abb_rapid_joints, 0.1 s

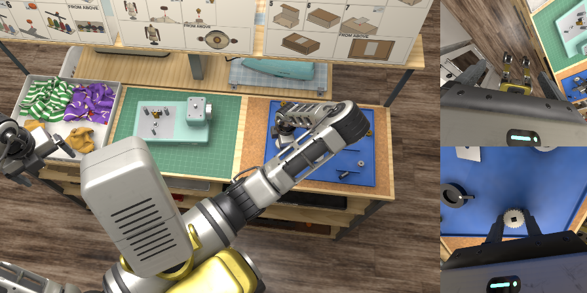R joints 17 116 -66 116 -82 38 -57, 205 -508 17, 0 0 -100, -86 51 0, 41. L joints 126 29 -83 86 -57 114 -114, 386 118 422, 0 0 -100, 0 -100 0, 110. Torso joints 445. Base. Camera -152 -64 1236, 36 -20 -91, -60 -80 -7
T_ROB_R: MoveAbsJ [16.8,116.3,-66.5,116.1,-81.6,37.6,-57.0], vmax, fine, tool0;
T_ROB_R: g_MoveTo 40.8;
T_ROB_L: MoveAbsJ [126.4,28.6,-83.4,85.6,-57.4,114.4,-113.8], vmax, fine, tool0;
T_ROB_L: g_MoveTo 110.0;
Set_torso [445.1];
Set_base [0.0,0.0,0.0];

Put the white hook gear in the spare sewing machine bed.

T_ROB_R: MoveAbsJ [17.8,118.4,-66.3,117.3,-79.8,38.5,-58.6], vmax, fine, tool0;
T_ROB_R: g_MoveTo 30.8;
T_ROB_L: MoveAbsJ [126.4,28.7,-83.3,85.7,-57.4,114.4,-113.7], vmax, fine, tool0;
Set_base [-0.2,0.0,0.0];
